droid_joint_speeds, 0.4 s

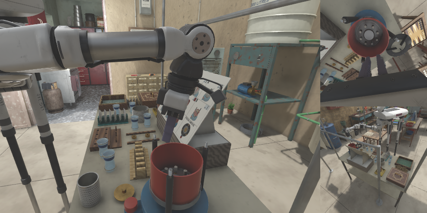R joints 40 103 -91 69 -73 104 -152, 816 -56 262, -20 -3 -98, 4 -100 2, 18. Torso joints 688. Base. Camera 885 -407 471, -24 91 -35, 97 26 2

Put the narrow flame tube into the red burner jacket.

[0.59, 0.17, 0.20, 0.85, 0.20, -0.15, 0.51, 0.37, -0.001, 0.000, 0.000, 0.000]
